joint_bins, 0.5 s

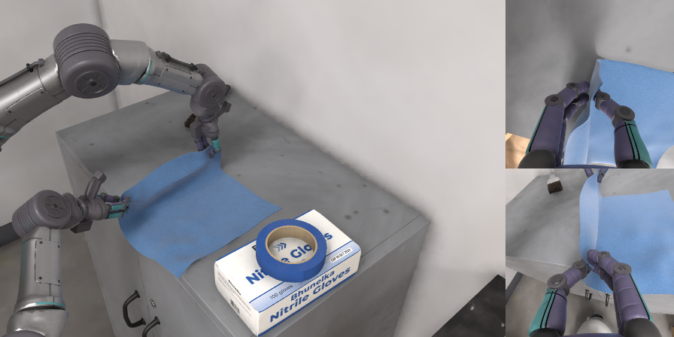R joints 60 -8 97 107 21 65 -35, 239 220 74, 38 78 -50, 87 -48 -10, 0, tips 0 -2 97, 8 3 98, -8 4 98. L joints 126 9 -36 76 19 -52 104, 365 396 64, -3 16 -99, 81 -57 -12, 0, tips 0 5 98, 8 -6 98, -8 -5 99. Torso joints 336. Camera 533 -398 662, -8 78 -62, 99 10 1

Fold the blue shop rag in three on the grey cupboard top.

111 132 139 131 122 133 156 0 128 128 128 128 128 128 128 128 128 108 107 118 110 120 119 149 0 128 128 128 128 128 128 128 128 128 128
